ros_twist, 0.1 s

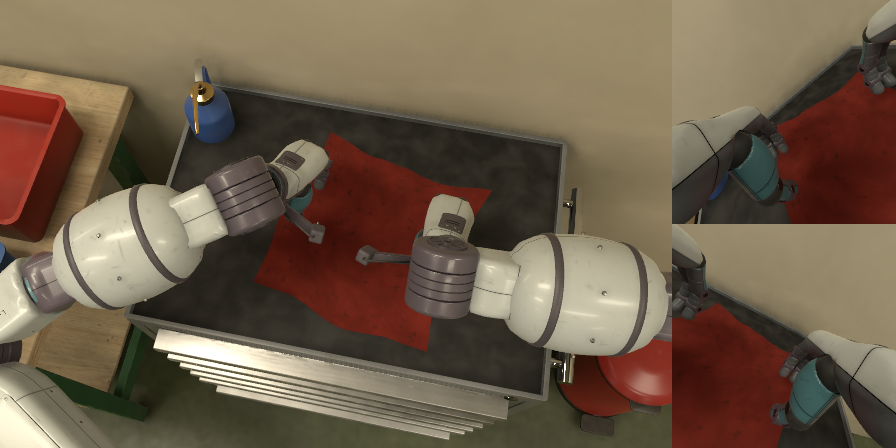R 636 20 58, 1 -1 -100, 98 -20 1, 49, tips 22 23 153, 30 92 155, 6 92 154. L 681 238 56, -1 0 -100, -98 21 1, 48, tips 22 -23 153, 30 -92 154, 6 -93 154. Camera 270 101 1030, 36 8 -93, 20 -98 -1

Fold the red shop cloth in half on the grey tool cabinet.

right_twist: {linear: {x: -0.003, y: -0.002, z: -0.064}, angular: {x: 0.00, y: 0.00, z: 0.00}}
right_gripper: {position: 0.048}
right_thumb: {thumb_x: 0.000, thumb_y: 0.000, thumb_z: 0.000}
right_index: {index_x: 0.000, index_y: 0.000, index_z: 0.000}
right_middle: {middle_x: 0.000, middle_y: 0.000, middle_z: 0.000}
left_twist: {linear: {x: 0.002, y: -0.002, z: -0.065}, angular: {x: 0.00, y: 0.00, z: 0.00}}
left_gripper: {position: 0.048}
left_thumb: {thumb_x: 0.000, thumb_y: 0.000, thumb_z: 0.000}
left_index: {index_x: 0.000, index_y: 0.000, index_z: 0.000}
left_middle: {middle_x: 0.000, middle_y: 0.000, middle_z: 0.000}
